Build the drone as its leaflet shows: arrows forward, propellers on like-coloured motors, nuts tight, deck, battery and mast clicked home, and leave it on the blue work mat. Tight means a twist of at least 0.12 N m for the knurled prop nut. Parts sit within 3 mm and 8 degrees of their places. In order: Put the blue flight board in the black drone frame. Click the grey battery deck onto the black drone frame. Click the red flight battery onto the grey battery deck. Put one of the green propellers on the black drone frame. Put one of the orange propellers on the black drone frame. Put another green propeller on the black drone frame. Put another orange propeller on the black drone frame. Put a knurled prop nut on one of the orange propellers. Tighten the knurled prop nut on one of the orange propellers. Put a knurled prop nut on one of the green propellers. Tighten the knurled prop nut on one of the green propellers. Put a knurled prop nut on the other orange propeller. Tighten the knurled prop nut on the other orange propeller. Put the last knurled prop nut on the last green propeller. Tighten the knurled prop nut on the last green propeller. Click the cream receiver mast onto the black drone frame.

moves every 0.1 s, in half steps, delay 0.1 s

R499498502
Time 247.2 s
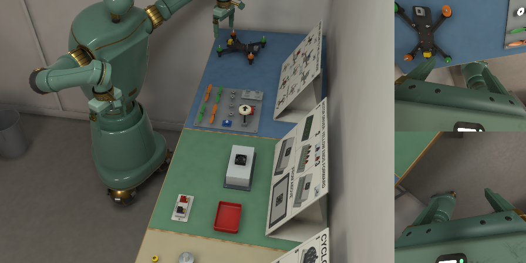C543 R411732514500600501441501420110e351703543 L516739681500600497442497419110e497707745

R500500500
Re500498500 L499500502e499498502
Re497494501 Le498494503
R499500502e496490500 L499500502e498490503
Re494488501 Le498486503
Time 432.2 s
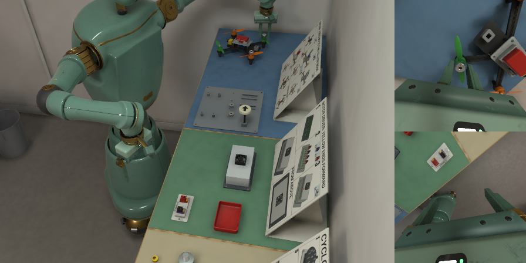C543 R441732462500600501441501420110e377686494 L572767717497600498400497493030e501699727

L500498500500400500500
L499498502500398500500
L499500502500398500500
L500500500500400500500
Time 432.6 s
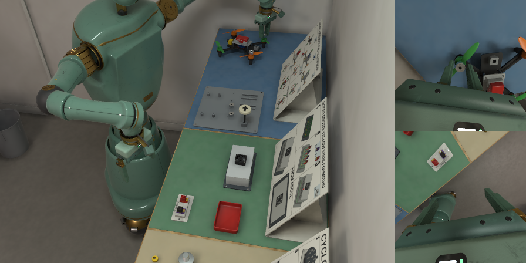C543 R441731462500600501441501420110e377687494 L570767716500600497440497420030e501700727

L500500500500398500500
L500498500500398500500
L500498500500398500500
L497500501500398500500
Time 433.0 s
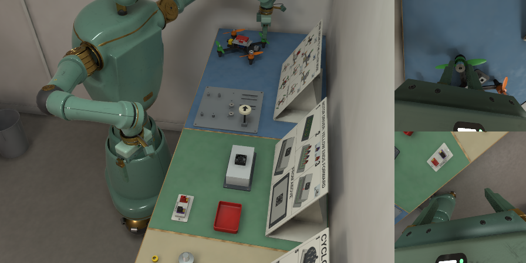C543 R441732462500600501441501420110e377687494 L569767714502600498503498400030e501700727

L497498501498398499500
L500498500498398499500
L500500500500400500500
L500500500500400500500
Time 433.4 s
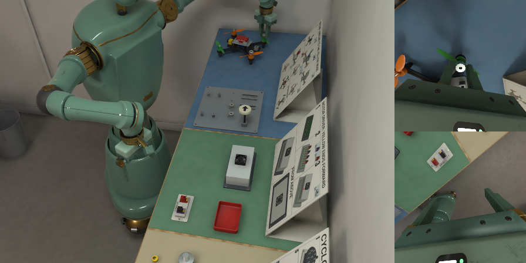C543 R440732462500600501441501420110e377687494 L570767712503600500578497437030e501699727

L500498500500400500500
L497498501500398500500
L498500499500398500500e499504502
L500500500500406500500
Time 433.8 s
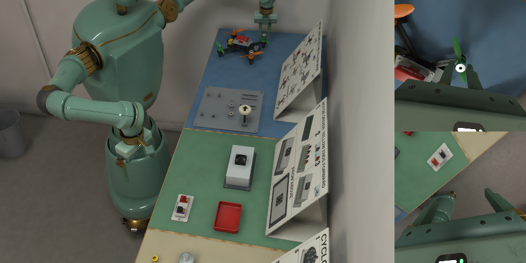C543 R441732462500600501441501420110e377686494 L571767712502600502600497509030e501699727

L502498501500442500500
L499500502500478500500
hold
L497498501500502500495
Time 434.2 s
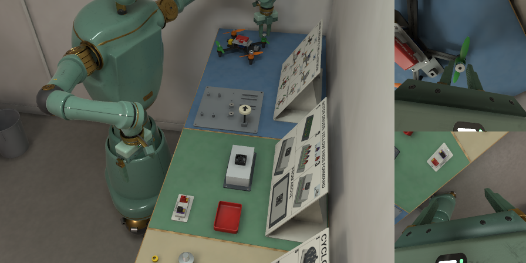C543 R441732462500600501441501420110e377686494 L572767712502600503594497535030e502699727

hold
hold
L500500500500500500495
hold
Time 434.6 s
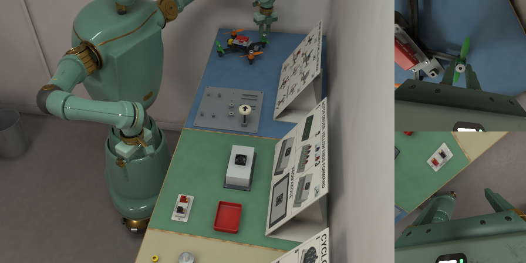C543 R441732462500600501441501420110e377686494 L572767712502600503594498534021e501699727

L500500500500500500495
hold
L500500500500500500495
L500500500500502500500
L500500500498516499504
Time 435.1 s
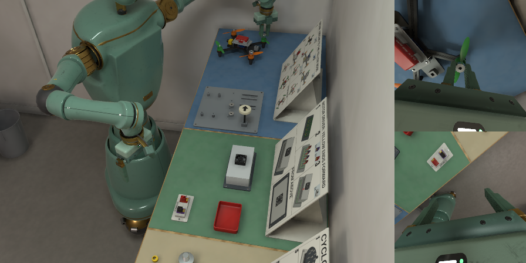C543 R441732462500600501441501420110e377686494 L572767712502600503594498534021e502699727

L500500500498534499500
L500500500500562500500
L500500500500588500500
L498500499500598500500
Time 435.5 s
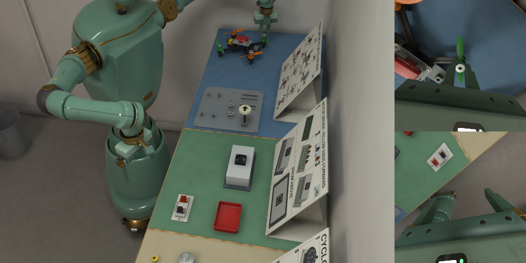C543 R441732462500600501441501420110e377686494 L571767712503600502600497499021e501699727

L498500499500602500500
L498500499500602500500
L498500499500602500500
L498500499500602500500
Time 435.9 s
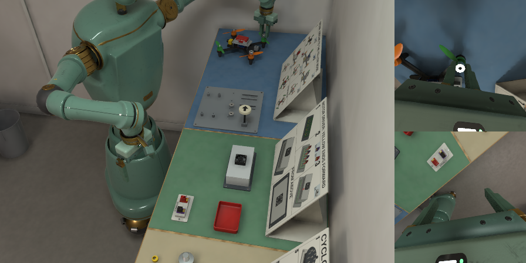C543 R441732462500600501441501420110e377686494 L570767713503600499565497424021e501699727

L498500499500604500500
L497500501500602500500
L497500501500602500500
L497500501500602500500
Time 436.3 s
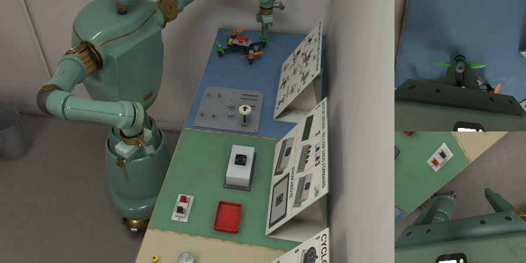C543 R441732462500600501441501420110e377686494 L569767714502600497494497400021e501699727

L497500501500602500500
L497500501502602501500
L497500501502600501500
L499500502500600500500
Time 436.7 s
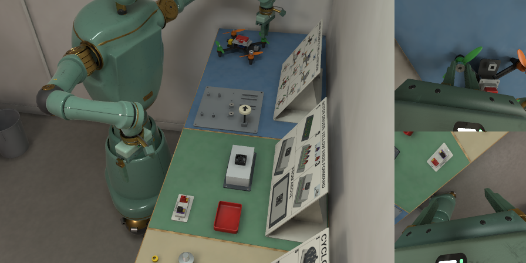C543 R441732462500600501441501420110e377686494 L570767716499600497427497432021e501699727

L499500502500602500500
L499500502502602501500
L499500502500600500500
L499500502500602500500
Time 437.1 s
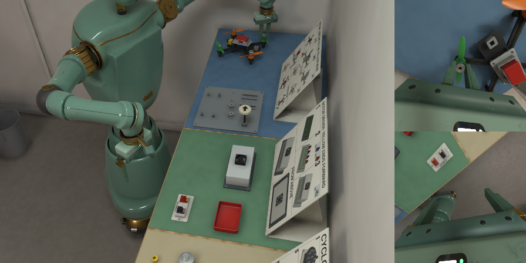C543 R441732462500600501441501420110e377686494 L572767716497600498400497501021e501700727

L499500502500604500500
L499500502500604500500
L499500502500602500500
L499500502500600500500
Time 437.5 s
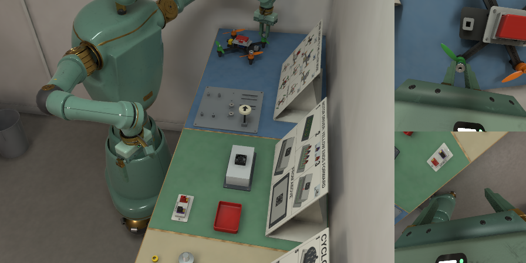C543 R441732462500600501441501420110e377686494 L573767715496600501429497571021e501700727

L499500502500602500500
L499500502500602500500
L500500500500602500500
L500498500500602500500
